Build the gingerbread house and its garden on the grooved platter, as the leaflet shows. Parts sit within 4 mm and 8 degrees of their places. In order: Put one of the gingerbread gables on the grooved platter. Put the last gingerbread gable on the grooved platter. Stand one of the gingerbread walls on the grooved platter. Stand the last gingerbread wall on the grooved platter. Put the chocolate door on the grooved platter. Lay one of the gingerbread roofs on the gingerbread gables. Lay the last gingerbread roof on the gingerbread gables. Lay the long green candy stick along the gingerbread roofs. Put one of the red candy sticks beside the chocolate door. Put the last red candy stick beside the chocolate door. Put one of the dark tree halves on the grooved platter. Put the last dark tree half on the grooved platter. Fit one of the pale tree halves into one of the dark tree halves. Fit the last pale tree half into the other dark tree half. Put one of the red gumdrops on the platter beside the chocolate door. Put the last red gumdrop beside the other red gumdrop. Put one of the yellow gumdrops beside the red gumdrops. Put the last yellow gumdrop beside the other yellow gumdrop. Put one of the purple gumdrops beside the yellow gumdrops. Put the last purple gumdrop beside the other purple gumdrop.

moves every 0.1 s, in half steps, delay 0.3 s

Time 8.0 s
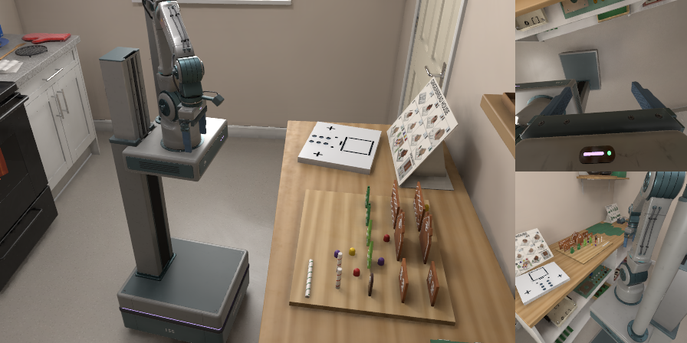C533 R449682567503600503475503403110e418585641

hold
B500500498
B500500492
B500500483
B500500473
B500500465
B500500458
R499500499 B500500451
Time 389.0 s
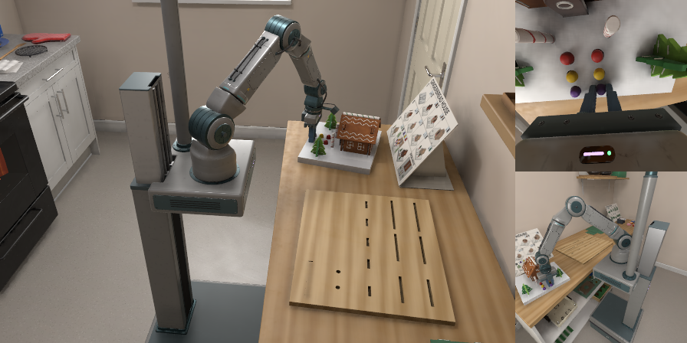C533 R551740673503600503468504405017e517614626

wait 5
R500500500500500500515
hold
hold
hold
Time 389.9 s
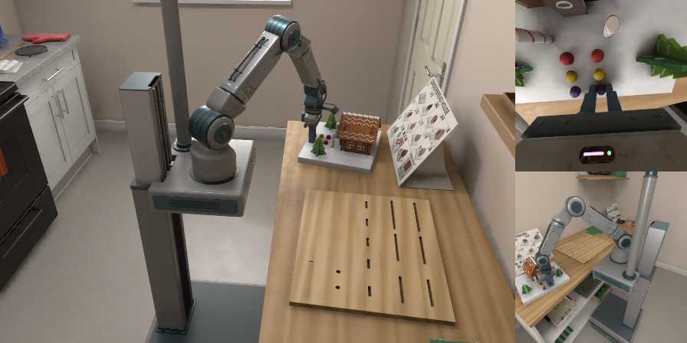C533 R551741673503600503468504405017e517614626

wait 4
R501492499500500500508
R501484499
R501472499
R499460499
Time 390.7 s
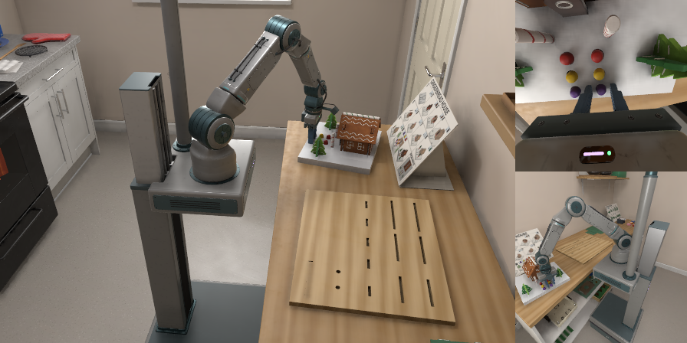C533 R551741673503600503468504405032e517614626

R499446499
R497436500499500499500
R493424501499500496500
R489416503497500491500
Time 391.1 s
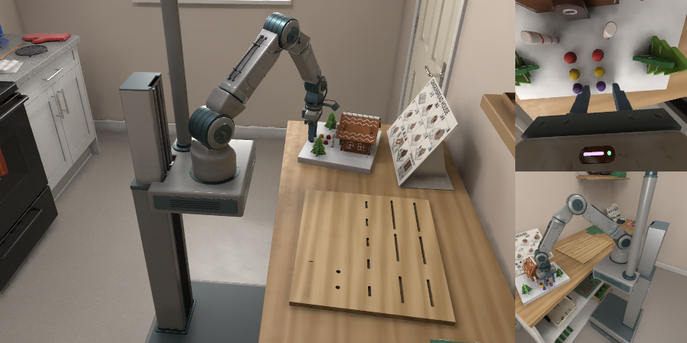C533 R551735673503600503468504405040e515611624

R483410503493500484500
R479408504490500479500
R474410505490500476500
R474416505490500476500
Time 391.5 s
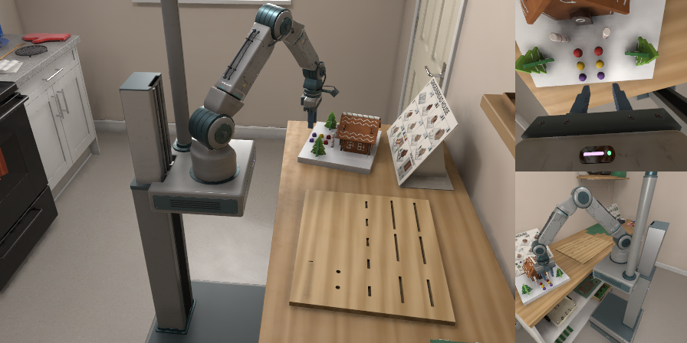C533 R550720673507600502468504405040e508602620

R477428505493500479500
R482440507493500482500
R486452508493502484500
R489460508494500489500
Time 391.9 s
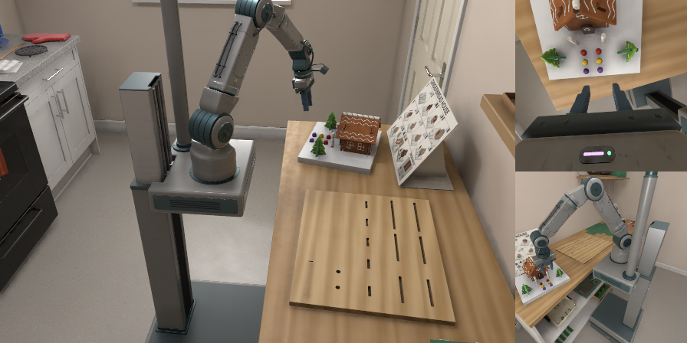C533 R545702674523597496468504405040e493593618

R491474506496500493500
R496484501499500496500
R499492501
hold
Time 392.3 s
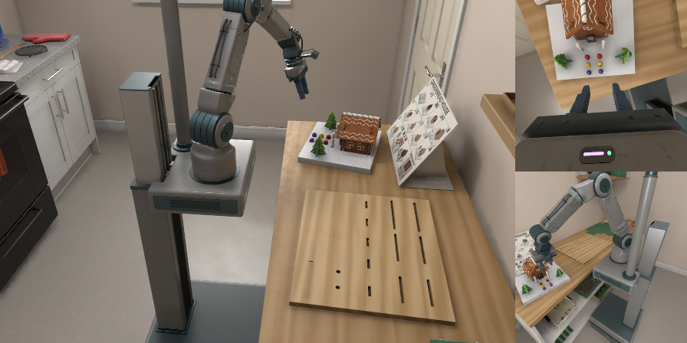C533 R542691676533594492469503405040e485589617

hold
hold
hold
hold
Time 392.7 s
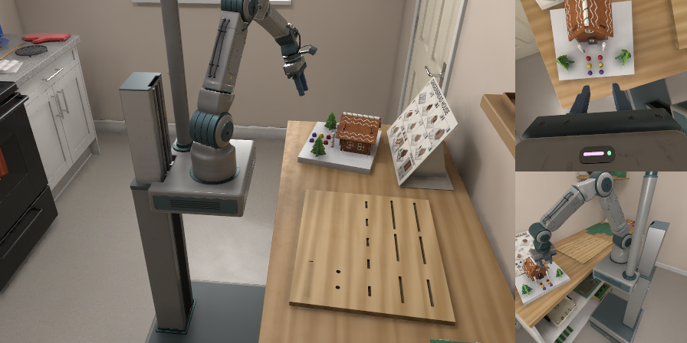C533 R541688676535593492469503405040e484589616

hold
hold
hold
hold
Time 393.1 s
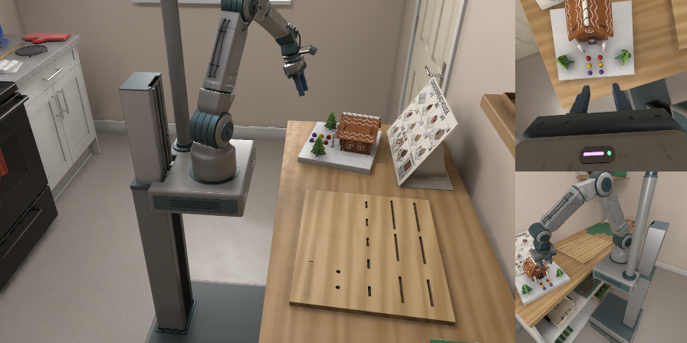C533 R541689676535593492469503405040e484589616

hold
hold
hold
hold
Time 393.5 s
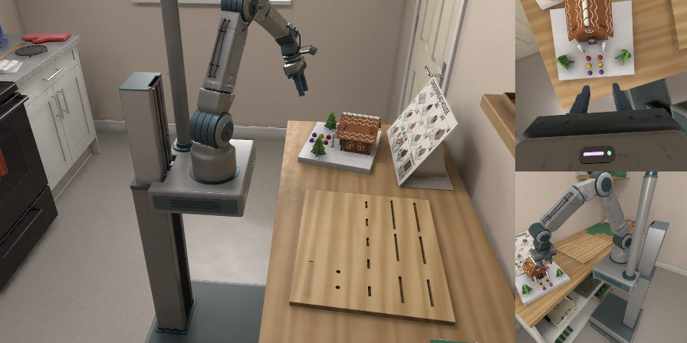C533 R541689676535593492469503405040e484589616

done
